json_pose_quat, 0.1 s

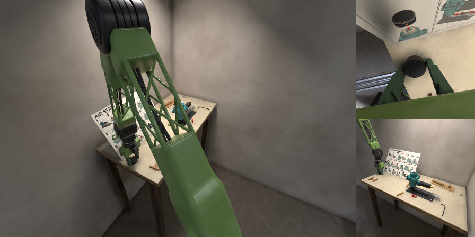R 655 165 3, 0 0 -100, 60 -80 0, 50. Base. Head -23 35. Camera 21 160 707, 75 -32 -57, -39 -92 0
{"arm": {"position": [0.655, 0.165, 0.003], "rotation": [0.000, 0.948, 0.318, 0.001], "gripper": 0.050}, "base": [0.000, 0.000, 0.000], "head": [-0.403, 0.612]}

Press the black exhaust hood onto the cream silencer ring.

{"arm": {"position": [0.654, 0.165, 0.003], "rotation": [0.003, 0.948, 0.318, 0.004], "gripper": 0.010}}
